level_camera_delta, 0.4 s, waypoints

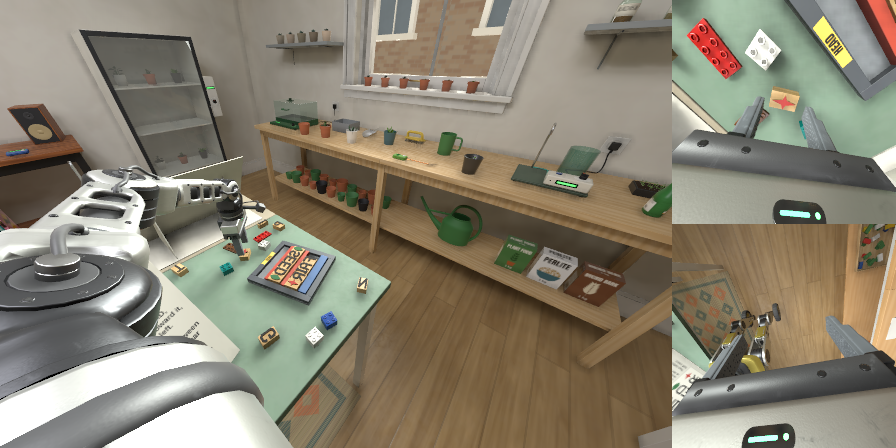R 439 133 -101, 0 100 0, 77 0 -64, 110. L -315 503 567, 0 100 0, 13 0 -99, 54. Base. Head 40 36. Camera 1374, 0 59 81, 100 0 0

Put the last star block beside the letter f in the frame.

L500526500500502500497
